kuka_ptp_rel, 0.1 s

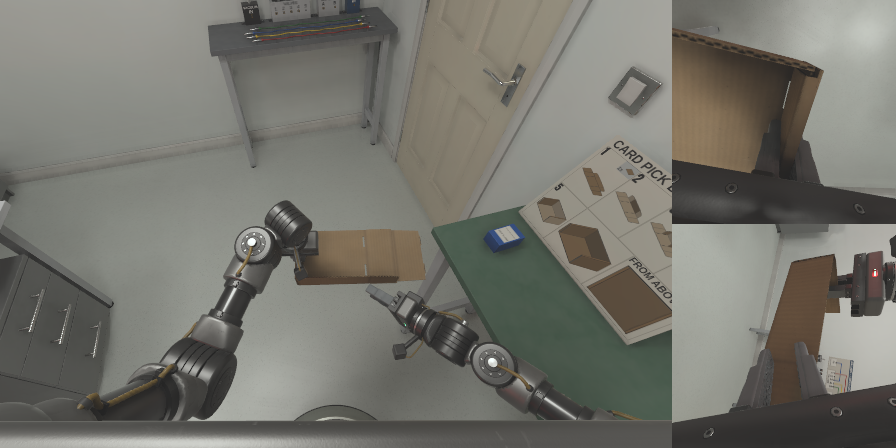R joints 0 31 -45 98 -4 -1 96, 439 -93 913, 64 71 -29, 0 38 92, 24. L joints 20 -4 -18 85 -26 -94 47, 541 97 914, 21 1 -98, -3 100 0, 9. Torso joints 932. Base. Head 0 53. Camera 124 -1 1619, 60 0 -80, 0 -100 0

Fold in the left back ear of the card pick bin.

R: PTP_REL {A1 0.79, A2 0.72, A3 -0.32, A4 0.70, A5 -1.61, A6 -1.49, A7 0.74}
R: GRIP(19.2)
L: PTP_REL {A1 1.02, A2 -0.04, A3 -0.18, A4 -1.15, A5 -0.59, A6 -0.28, A7 -1.09}
L: GRIP(4.1)
